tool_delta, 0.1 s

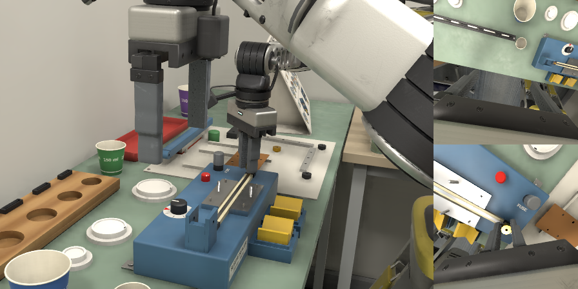R 77 355 937, 0 100 0, -45 0 89, 21. L -34 149 477, 0 100 0, 31 0 95, 110. Base. Camera 1261, 1 32 95, 100 -4 0

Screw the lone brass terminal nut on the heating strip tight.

R499501501500500499515 L500500500
